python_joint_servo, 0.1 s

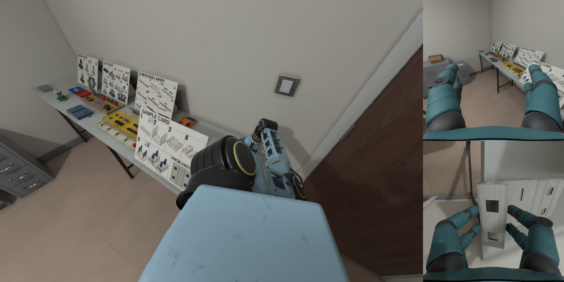R joints -45 11 88 87 -116 85 116, -22 -647 37, 33 -11 -94, 89 -29 35, 43, tips 19 -30 130, 19 29 131, -19 29 130, -19 -29 131. L joints 35 82 -9 134 -73 27 -96, 453 140 517, 62 -78 -7, -78 -62 -6, 112, tips 19 66 131, 19 -66 131, -19 -66 131, -19 66 131. Torso joints 757. Base. Head -80 44. Camera 64 -81 642, 13 -71 -70, -98 -18 0
right.servo_j([-0.785, 0.195, 1.535, 1.524, -2.025, 1.488, 2.016])
right.gripper.move(0.043)
right.move_thumb(0.019, -0.030, 0.130)
right.move_index(0.019, 0.029, 0.131)
right.move_middle(-0.019, 0.029, 0.130)
right.move_ring(-0.019, -0.029, 0.131)
left.servo_j([0.607, 1.439, -0.156, 2.344, -1.276, 0.472, -1.675])
left.gripper.move(0.112)
left.move_thumb(0.019, 0.066, 0.131)
left.move_index(0.019, -0.066, 0.131)
left.move_middle(-0.019, -0.066, 0.131)
left.move_ring(-0.019, 0.066, 0.131)
torso.move(0.757)
base.move(0.000, 0.000, 0.000)
head.move(-1.394, 0.769)

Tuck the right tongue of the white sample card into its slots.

right.servo_j([-0.828, 0.300, 1.414, 1.540, -2.173, 1.558, 2.194])
right.gripper.move(0.030)
right.move_thumb(0.019, -0.024, 0.129)
right.move_index(0.019, 0.021, 0.129)
right.move_middle(-0.019, 0.020, 0.128)
right.move_ring(-0.019, -0.020, 0.129)
left.servo_j([0.610, 1.437, -0.158, 2.344, -1.279, 0.474, -1.673])
